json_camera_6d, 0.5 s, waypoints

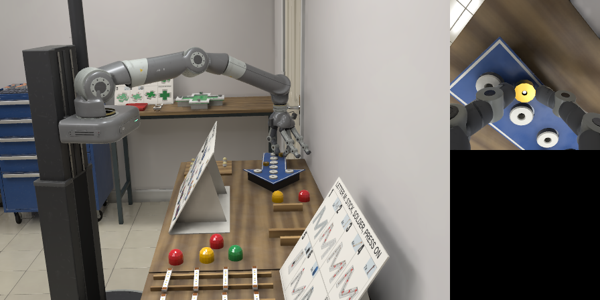R 242 4 2220, 5 96 26, 65 16 -74, 22, tips 0 -23 175, 30 124 157, 0 22 178, -30 121 160. Base. Camera 700, -3 -96 -28
{"arm": {"position": [0.242, 0.004, 2.220], "rotation": [0.761, -0.206, 0.616, 0.647, 0.165, -0.744], "gripper": 0.022, "thumb": [0.000, -0.023, 0.175], "index": [0.030, 0.124, 0.157], "middle": [0.000, 0.022, 0.178], "ring": [-0.030, 0.121, 0.160]}, "base": [0.000, 0.000, 0.000]}

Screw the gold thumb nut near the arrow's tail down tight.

{"arm": {"position": [0.243, 0.008, 2.221], "rotation": [0.938, -0.122, 0.325, 0.345, 0.225, -0.911], "gripper": 0.004, "thumb": [0.000, -0.012, 0.171], "index": [0.030, 0.112, 0.166], "middle": [0.000, 0.002, 0.170], "ring": [-0.030, 0.111, 0.169]}, "base": [0.000, 0.000, 0.000]}
